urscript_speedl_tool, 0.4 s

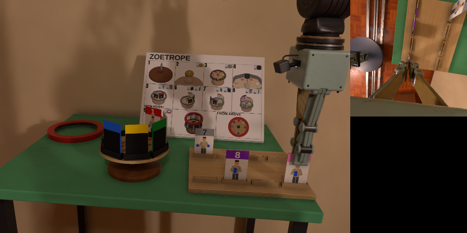R 295 284 638, 0 100 0, 5 0 100, 1. Camera 377, 1 30 95, 100 -3 0

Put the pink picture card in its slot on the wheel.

speedl(in_tool([0.000, 0.000, -0.041, 0.00, 0.00, 0.00]), a=5)
rq_move(255)
